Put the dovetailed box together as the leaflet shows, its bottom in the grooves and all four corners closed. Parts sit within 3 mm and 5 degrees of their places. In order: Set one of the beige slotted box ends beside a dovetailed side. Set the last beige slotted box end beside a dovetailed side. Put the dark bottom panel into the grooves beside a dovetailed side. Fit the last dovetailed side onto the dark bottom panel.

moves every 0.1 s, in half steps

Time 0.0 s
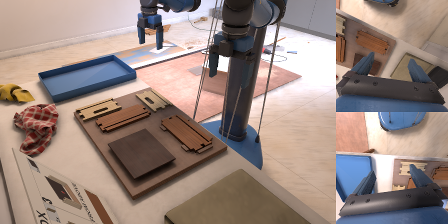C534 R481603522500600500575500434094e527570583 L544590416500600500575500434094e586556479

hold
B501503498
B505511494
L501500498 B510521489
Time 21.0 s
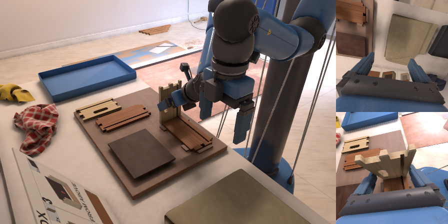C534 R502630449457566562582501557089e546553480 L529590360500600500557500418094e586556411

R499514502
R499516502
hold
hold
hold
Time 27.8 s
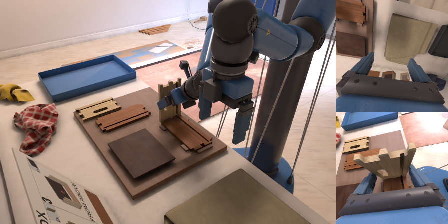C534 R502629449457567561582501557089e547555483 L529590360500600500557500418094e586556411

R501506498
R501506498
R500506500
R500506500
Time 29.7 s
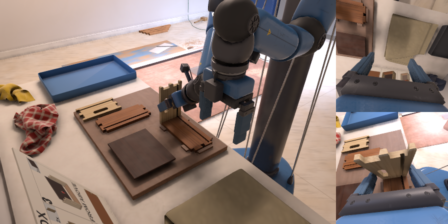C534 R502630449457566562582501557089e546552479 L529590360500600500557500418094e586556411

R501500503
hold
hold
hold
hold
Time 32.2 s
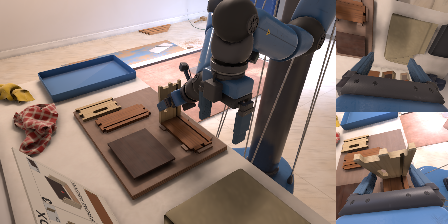C534 R502630449457567561582501557089e546553481 L529590360500600500557500418094e586556411

hold
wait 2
R502500501500502500500
hold
R501500498
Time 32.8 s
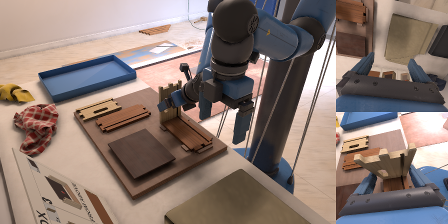C534 R502630449457566562583501556089e546553480 L529590360500600500557500418094e586556411

hold
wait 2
R500500500500500500514
hold
hold
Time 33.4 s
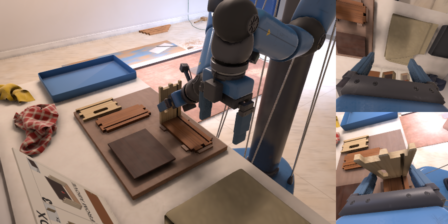C534 R502630449457566562583501556089e546552480 L529590360500600500557500418094e586556411

hold
hold
hold
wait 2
R504498498
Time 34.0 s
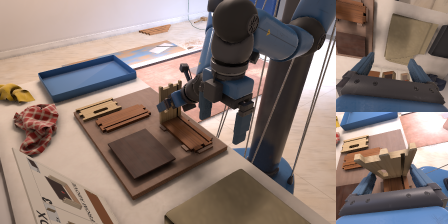C534 R502630449457566562583501556094e546552480 L529590360500600500557500418094e586556411

R506498494
R508496488
R511492483
R511490483497502501500
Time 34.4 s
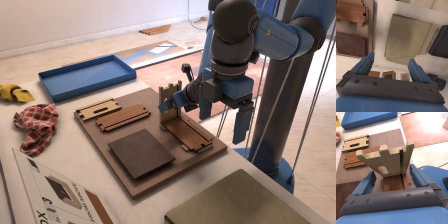C534 R504630446457566562583501556094e546551477 L529590360500600500557500418094e586556411

R511488486494504501500
R512480481489506502500
R513470475485510502500
R510462473479514503500
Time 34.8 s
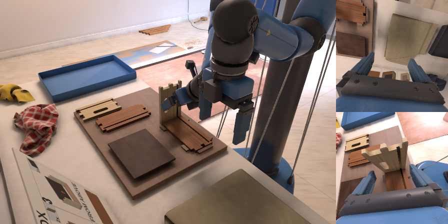C534 R507625442460571558585506552094e548552479 L529590360500600500557500418094e586556411

R503454473476518504500
R499450476476520504500
R496448476475518505500
R494448480475518505500
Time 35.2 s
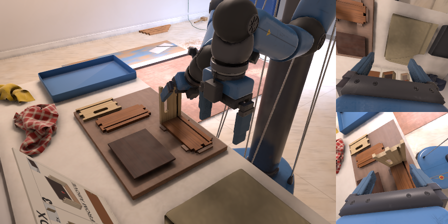C534 R507614436464580549591518537094e548555483 L529590360500600500557500418094e586556411

R490450482473520504500
R484456488473520504500
R478460493473518504500
R468466498475518505500
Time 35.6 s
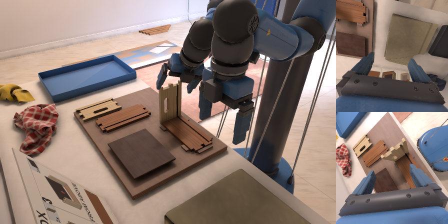C534 R503604432468588536594527519094e546558487 L529590360500600500557500418094e586556411

R461474506475520505500
R452482512473520504500
R448488519472518506500
R443492523472518506500
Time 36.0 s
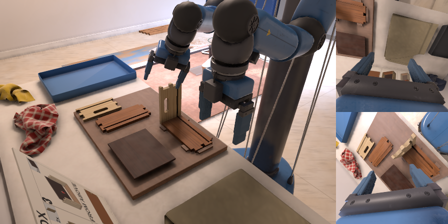C534 R493600435469592522595533498094e543560494 L529590360500600500557500418094e586556411

R442492524473518504500
R439492525475518505500
R438494527475518505500
R438496529473520504500
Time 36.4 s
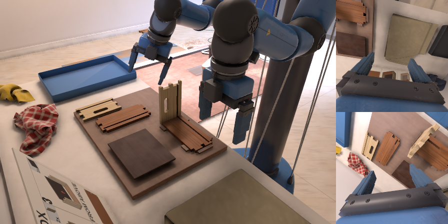C534 R480598440467594508592533478094e541563501 L529590360500600500557500418094e586556411

R442502532472520506500
R443508533472518506500
R445514534473518504500
R449522536473518504500
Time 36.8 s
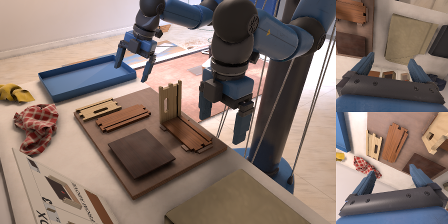C534 R467600448464593493586530458094e540565509 L529590360500600500557500418094e586556411

R452532538472518506500
R453536541472520506500
R451538543475520505500
R451540543475518505500
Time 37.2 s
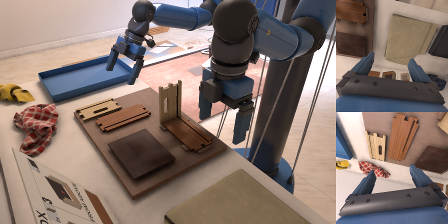C534 R456608457459589480577522440094e542567517 L529590360500600500557500418094e586556411

R453540541474518507500
R456544539475516505500
R457548534476516504500
R460552529479514503500
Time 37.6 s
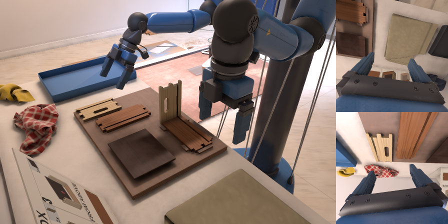C534 R445618465453582469568512427094e543568522 L529590360500600500557500418094e586556411

R466556523482512505500
R470562517485512505500
R473566513486510503500
R476560511489508502500
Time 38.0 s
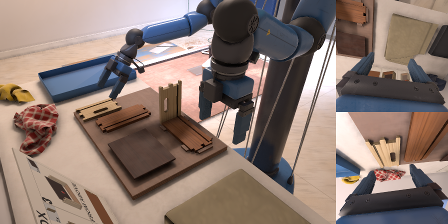C534 R438631469447577464561504421094e540568523 L529590360500600500557500418094e586556411

R482552510492506502500
R490538505494504501500
R494520501494504501500
R499510502
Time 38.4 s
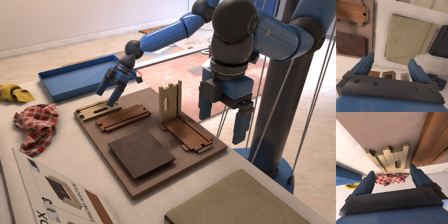C534 R435640471445574462557500418094e536566522 L529590360500600500557500418094e586556411

hold
hold
hold
hold
R499500497
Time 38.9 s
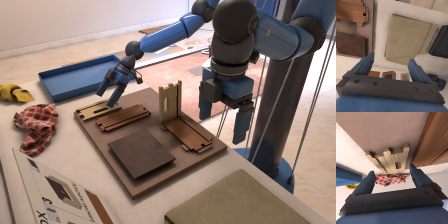C534 R435640471445574461557500418094e536566522 L529590360500600500557500418094e586556411

R498502496
R495504497
R495506497
R495506497
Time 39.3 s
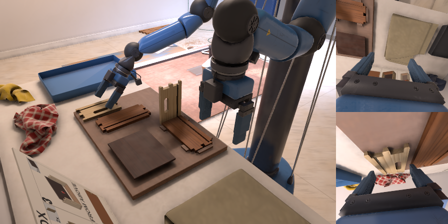C534 R434641470445574461557500418094e534566521 L529590360500600500557500418094e586556411

R495508497
R495508497
R495508497
R497508498503500499500
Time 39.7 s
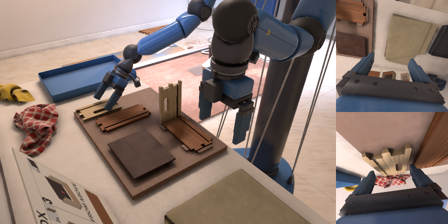C534 R433644469445574462557500418094e531565520 L529590360500600500557500418094e586556411

R498510499
R497508498500500500500
R497508498
R498508499
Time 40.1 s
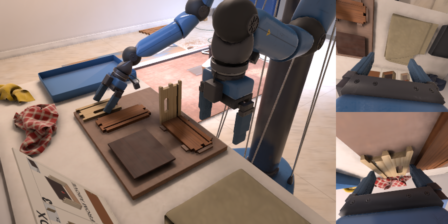C534 R432646469445574462557500418094e529564519 L529590360500600500557500418094e586556411

R500508500
R497506501
hold
hold
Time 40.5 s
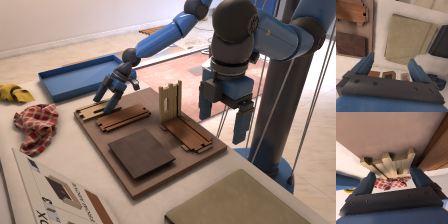C534 R431647469445574462557500418094e528563518 L529590360500600500557500418094e586556411

hold
R500502500
R500504500
R499502502
hold
